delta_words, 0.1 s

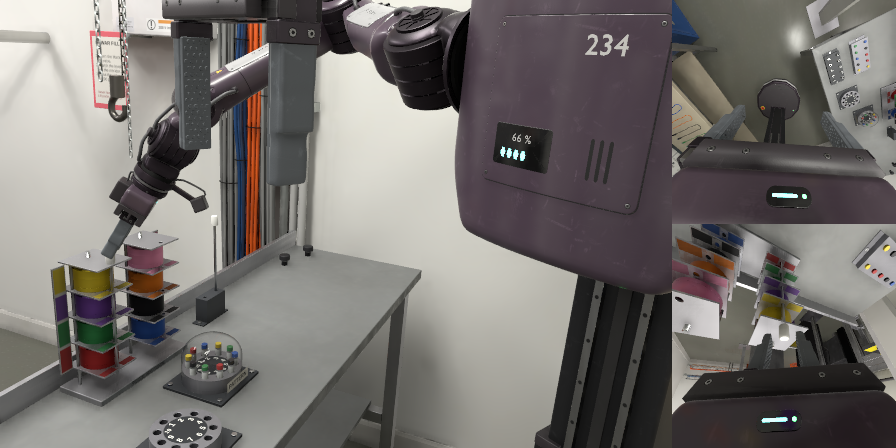R -362 343 936, -51 86 -5, 11 1 -99, 34. L -59 61 359, 1 100 0, -60 0 80, 110. Base. Camera 1424, 2 29 96, 100 -6 0

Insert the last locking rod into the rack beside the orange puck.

R right 19 up 30 away 21 cw 3 open 3 L right 2 tipaway 0 B500500500
